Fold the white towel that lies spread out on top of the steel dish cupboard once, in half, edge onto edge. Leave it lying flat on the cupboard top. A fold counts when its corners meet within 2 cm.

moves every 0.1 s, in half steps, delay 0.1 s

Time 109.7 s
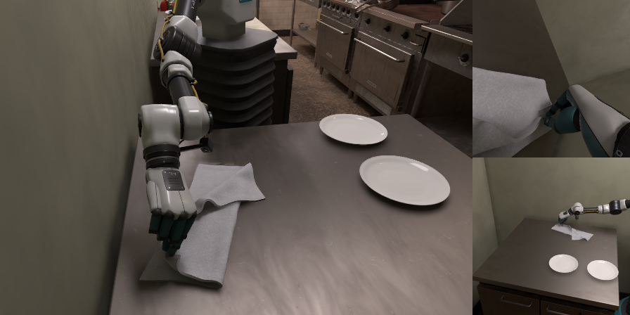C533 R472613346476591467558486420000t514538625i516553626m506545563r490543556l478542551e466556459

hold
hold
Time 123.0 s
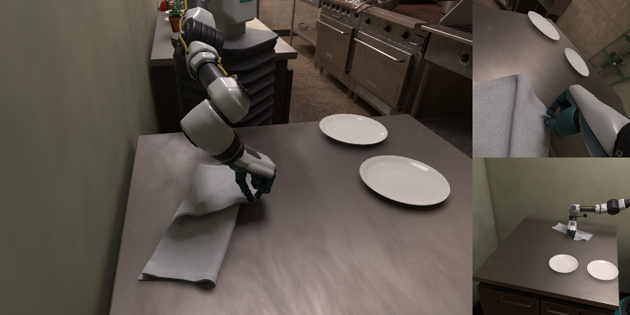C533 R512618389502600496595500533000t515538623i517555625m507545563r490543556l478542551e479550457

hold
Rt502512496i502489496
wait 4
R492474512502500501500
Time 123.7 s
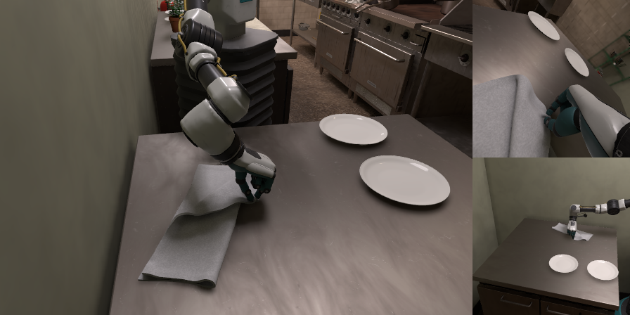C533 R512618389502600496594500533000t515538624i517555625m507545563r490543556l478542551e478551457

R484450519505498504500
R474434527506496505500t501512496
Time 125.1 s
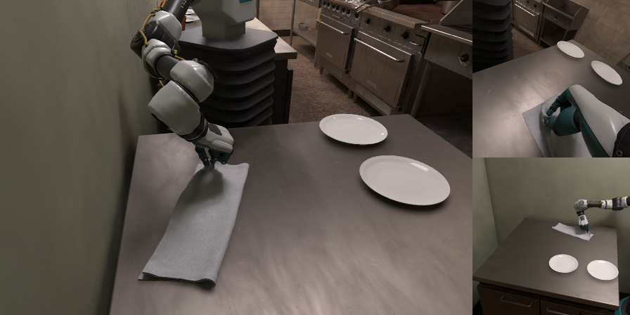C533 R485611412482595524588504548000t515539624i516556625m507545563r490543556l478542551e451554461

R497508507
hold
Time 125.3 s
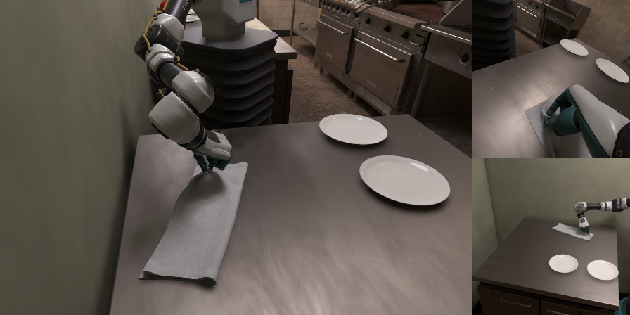C533 R484614413481595525587504548000t515539624i516556625m507545563r490543556l478542551e452556462

hold
hold
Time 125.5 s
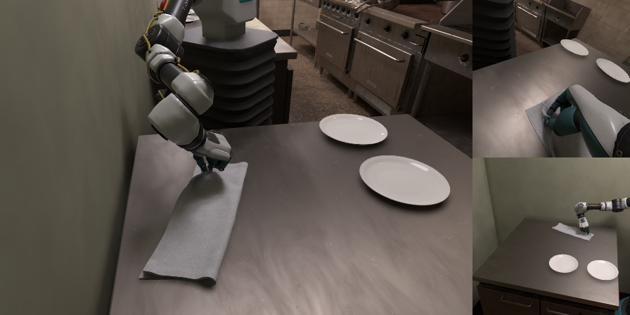C533 R484615413481595525587504549000t515539624i516556625m507545563r490543556l478542551e453556462

hold
hold
R503496504
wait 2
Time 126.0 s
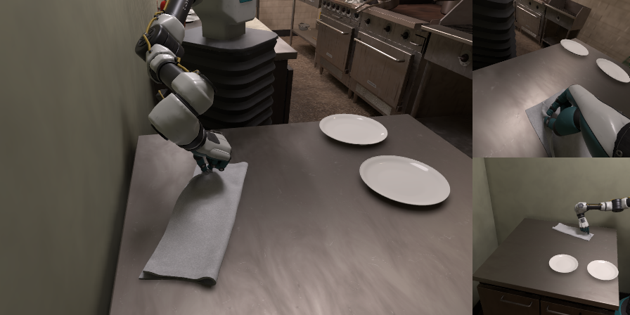C533 R484615413481595525587504549000t515539624i516556625m507545563r490543556l478542551e453556462

hold
Rt501510496i501490496r500500501l500500501
R500494504t501497499i500503499m500498503r500499504
R500492504t500482501i499517501m500500506r500498509l501499504
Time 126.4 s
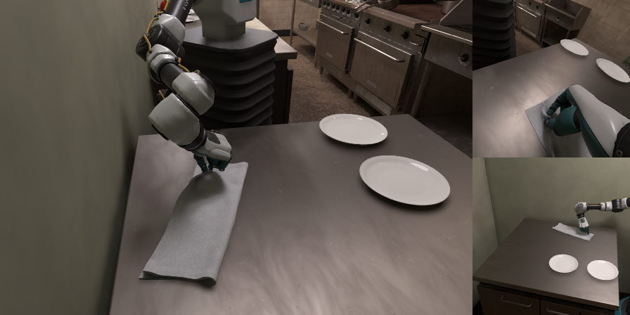C533 R484615413481595525587504549000t515539624i516556625m507545563r490543556l478542551e453556462

R501484503t500478501i499522501m500499507r500499506l501498505
R511466501500502500500t500480501i499519501
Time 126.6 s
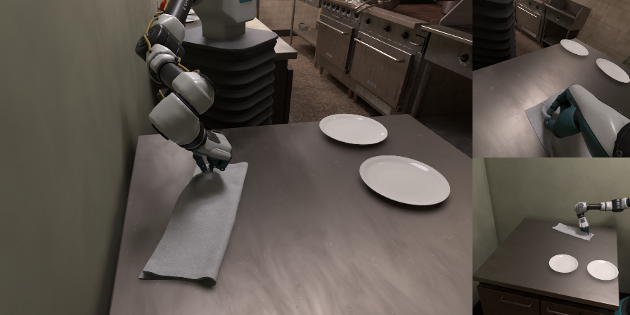C533 R484614413481595525587504549003t515534624i516560625m507543566r490541560l478542553e453556462

R524446500498506499500t500490500i500508500m499500506r500500502
R539428501498508499500r500500502l500500502
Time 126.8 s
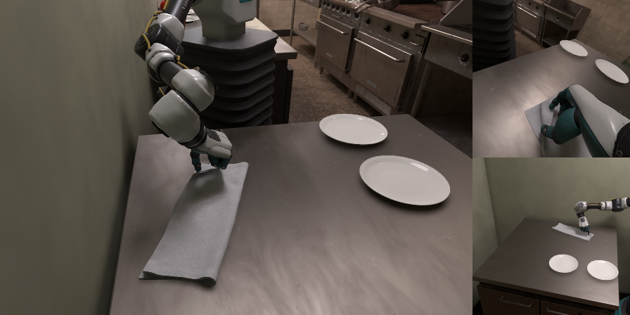C533 R485612413481595525588504548026t515519625i515576626m507543570r490541563l479540556e452555461

R550418506499510497500m500500503
R557412511500508496500r500499501l500500502
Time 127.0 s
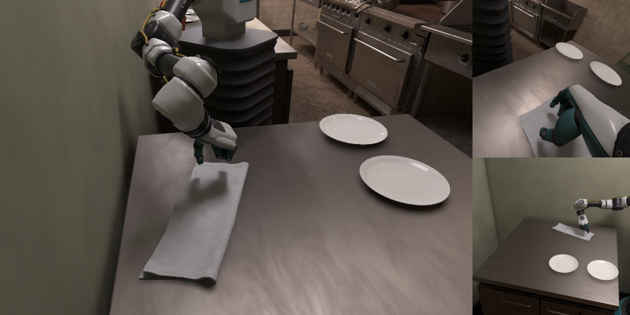C533 R488605412482595525589504546030t515516625i515578626m506543573r490541564l478540557e450553461

R554412517502506496500r500499501
R544414519504502495500t500501500
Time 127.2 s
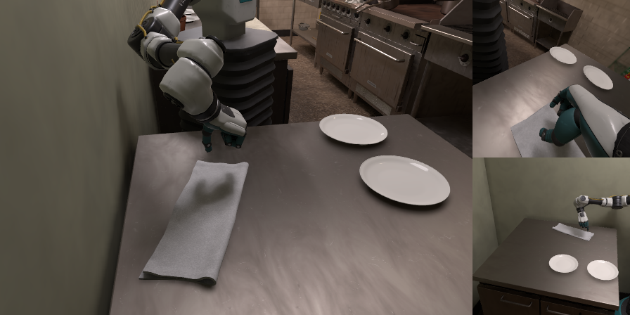C533 R494597413484595525590503543031t515515625i515578626m506543574r490541565l478540558e449550460

R531424519504500495500l501499501
R516452514
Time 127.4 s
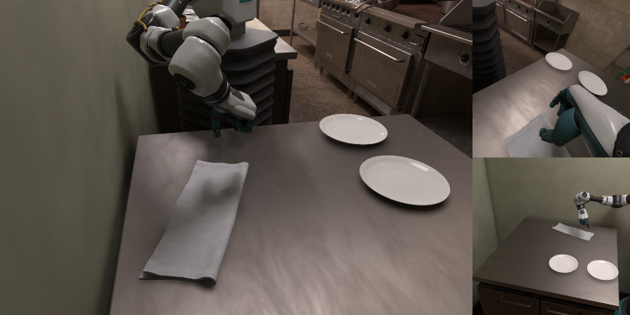C533 R499588415486595527591502542030t515515625i515578626m506543574r490540566l478540559e449548459

hold
R500496504
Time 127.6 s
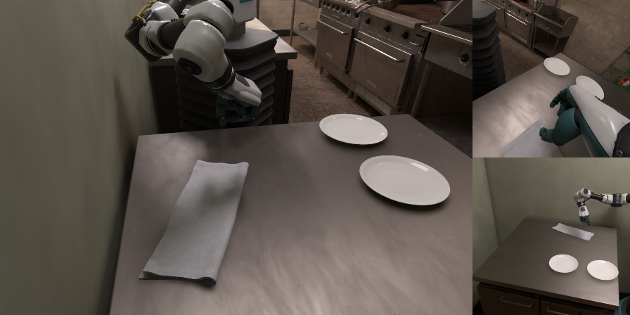C533 R501582416487595527591501542030t515516625i515578626m506543574r490540566l479539559e449546458

hold
hold
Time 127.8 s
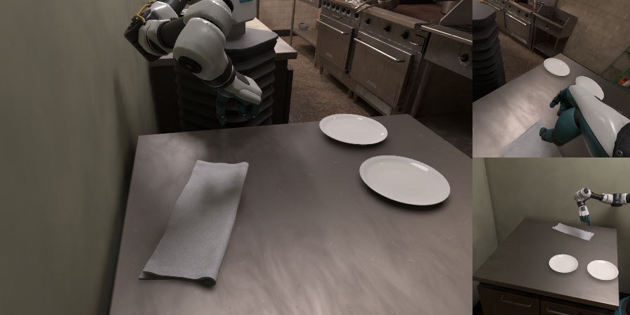C533 R501582416487595528591500542030t515516625i515578626m506543574r490540566l479539559e449546458

hold
hold
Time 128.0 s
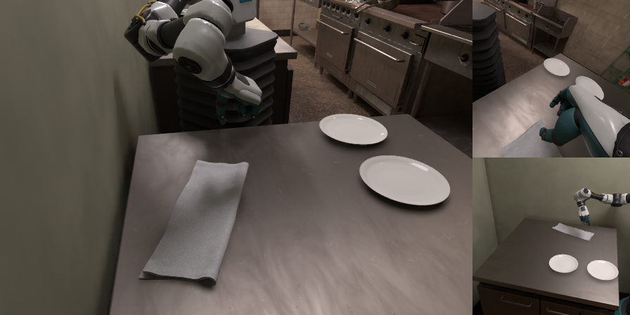C533 R501582416487595528591500542030t515516625i515578626m506543574r490540566l479539559e449546458

hold
hold
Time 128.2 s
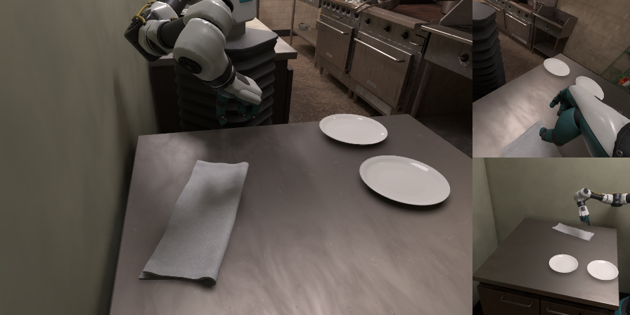C533 R501582416487595528591500542030t515516625i515578626m506543574r490540566l479539559e449546458

hold
hold
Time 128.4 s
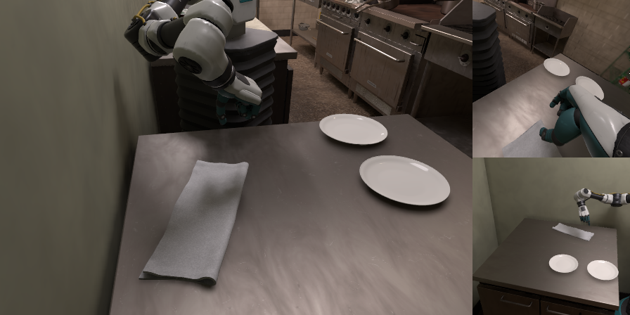C533 R501582416487595528591500542030t515516625i515578626m506543574r490540566l479539559e449546458

done
